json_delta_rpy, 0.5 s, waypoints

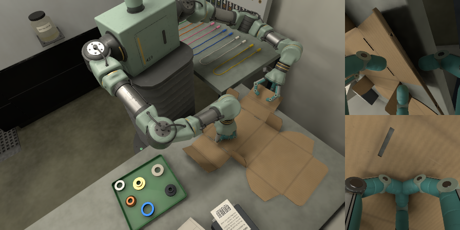R 464 30 1, 0 0 -100, 3 100 0, 0, tips 0 -6 131, 5 3 131, -6 3 132. L 474 323 34, -2 -60 -80, 3 80 -60, 48, tips 0 32 133, 28 -16 132, -28 -16 133. Base. Camera 719 -405 869, -49 34 -80, 68 72 -12

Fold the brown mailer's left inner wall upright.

{"right": {"position": {"x": -0.9, "y": -0.2, "z": -3.2}, "rotation": {"roll": -0.1, "pitch": 0.2, "yaw": 0.2}, "grip": 0.15, "thumb": {"thumb_x": 0.0, "thumb_y": 18.0, "thumb_z": -16.1}, "index": {"index_x": -24.2, "index_y": -15.0, "index_z": -28.0}, "middle": {"middle_x": 25.6, "middle_y": -13.4, "middle_z": -27.6}}, "left": {"position": {"x": -1.1, "y": -28.0, "z": 33.8}, "rotation": {"roll": 0.7, "pitch": 0.3, "yaw": 0.0}, "thumb": {"thumb_x": 0.0, "thumb_y": 0.0, "thumb_z": -0.1}, "index": {"index_x": -0.7, "index_y": 0.4, "index_z": 0.1}, "middle": {"middle_x": -0.3, "middle_y": -0.1, "middle_z": 0.1}}}
